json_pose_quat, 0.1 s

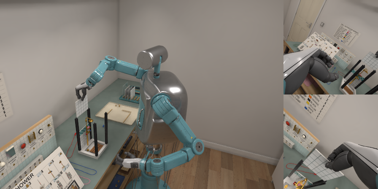R 523 -94 426, 7 -3 -100, 88 -47 7, 0, tips 15 41 125, 21 55 125, 4 55 125. L 268 315 281, 36 -89 -26, -93 -38 0, 31, tips 15 -23 125, 21 -70 125, 4 -70 125. Base. Camera 337 1200 1125, -16 -88 -46, -99 15 6
{"right": {"position": [0.523, -0.094, 0.426], "rotation": [0.031, 0.857, 0.514, 0.021], "gripper": 0.000, "thumb": [0.015, 0.041, 0.125], "index": [0.021, 0.055, 0.125], "middle": [0.004, 0.055, 0.125]}, "left": {"position": [0.268, 0.315, 0.281], "rotation": [0.340, 0.658, -0.443, 0.505], "gripper": 0.031, "thumb": [0.015, -0.023, 0.125], "index": [0.021, -0.070, 0.125], "middle": [0.004, -0.070, 0.125]}, "base": [0.000, 0.000, 0.000]}

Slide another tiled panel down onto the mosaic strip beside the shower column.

{"right": {"position": [0.523, -0.093, 0.423], "thumb": [0.016, 0.053, 0.120], "index": [0.020, 0.047, 0.122], "middle": [0.005, 0.051, 0.124]}, "left": {"thumb": [0.016, -0.023, 0.125], "middle": [0.004, -0.069, 0.125]}}
